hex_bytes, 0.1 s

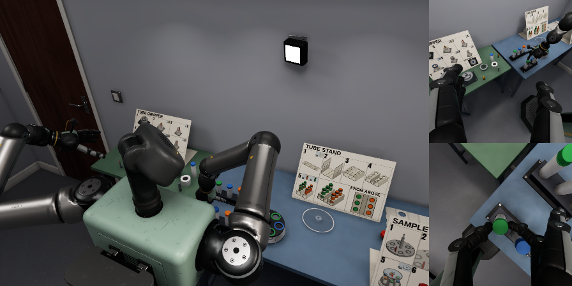R -84 979 902, -11 95 29, 93 0 38, 24, tips 0 -22 145, 23 91 138, 0 20 147, -23 96 135. L -511 640 926, 73 54 43, 47 6 -88, 126, tips 0 76 145, 23 -74 147, 0 -74 147, -23 -74 147. Base. Camera 1092, -2 57 82, 100 4 0

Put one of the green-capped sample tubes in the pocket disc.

8447FE7207EE802837ECA8008008008008008008008008008007DF811800800800800800800000800800800800800800800800800800800800800800800
